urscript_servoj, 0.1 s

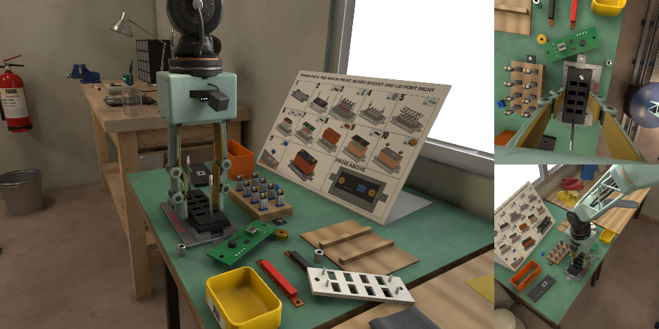R joints 14 49 98 0 32 -104, 818 -193 43, 0 0 -100, -100 0 0, 59. Torso joints 155. Camera 620 -735 325, 46 82 -34, 88 -48 2
servoj([0.2403, 0.8577, 1.7190, 0.0020, 0.5615, -1.8104])
rq_move(170)
set_torso([0.155])

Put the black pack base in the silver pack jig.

servoj([0.2396, 0.8583, 1.7207, 0.0030, 0.5598, -1.8099])
rq_move(151)
